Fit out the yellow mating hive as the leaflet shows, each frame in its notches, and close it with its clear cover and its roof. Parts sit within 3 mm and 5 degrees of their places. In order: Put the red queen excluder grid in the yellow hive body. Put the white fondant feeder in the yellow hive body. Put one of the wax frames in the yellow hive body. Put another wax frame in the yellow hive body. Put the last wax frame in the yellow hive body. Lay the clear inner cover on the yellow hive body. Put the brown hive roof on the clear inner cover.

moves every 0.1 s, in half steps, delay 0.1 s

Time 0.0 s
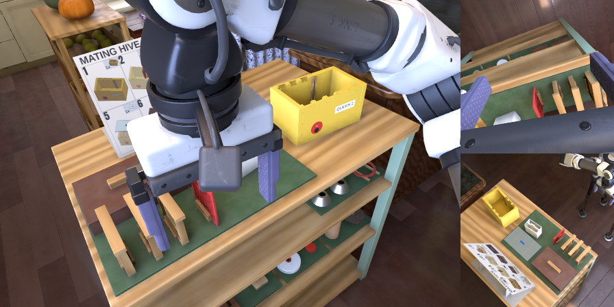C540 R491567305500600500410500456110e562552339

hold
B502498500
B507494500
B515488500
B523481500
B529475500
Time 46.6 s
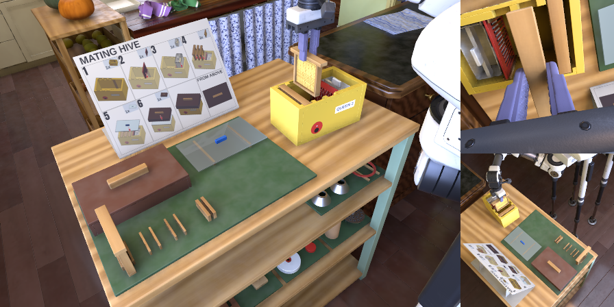C540 R543595453500600500410500455021e624565423

R500550500501500502500
R498556501503500503500
R501556502504500502500
R501552502504500502500
R498546501504500502500
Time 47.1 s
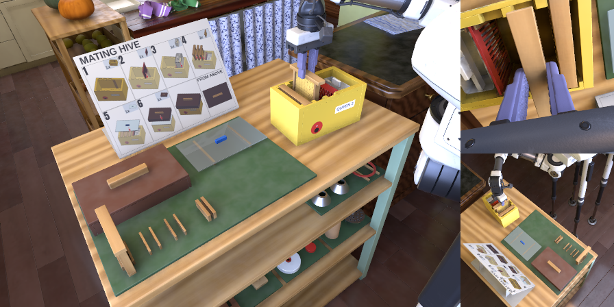C540 R543609454499600502410500455021e628572424

R498536501
R500526500
R500518500
R500512500
R500508497
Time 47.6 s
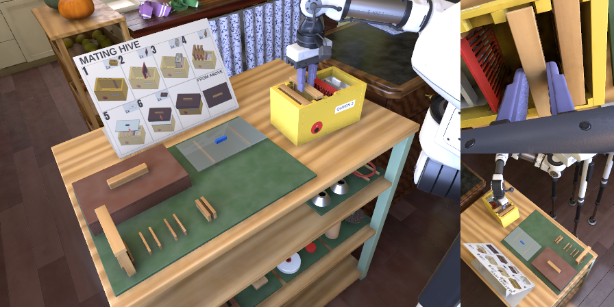C540 R543617454498600504410500456021e629576424

R502506496
R503506497
R502506499497502500500
R500506500496500498500
R498508501495500497500
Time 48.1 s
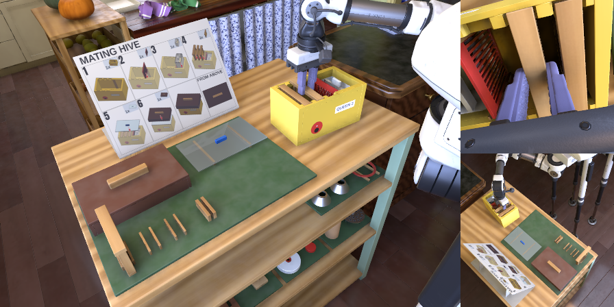C540 R543619453498600502410500456021e629576424

R498508501
R500508500
hold
hold
hold
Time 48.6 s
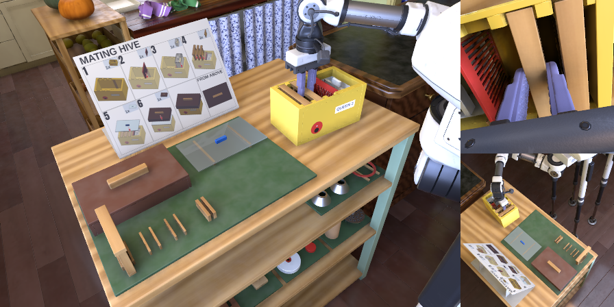C540 R543620453500600500410500456021e628577425

R500500500500500500500
hold
hold
hold
R500500500500500500514
R500500500500500500506
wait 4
R500492500
R497474497
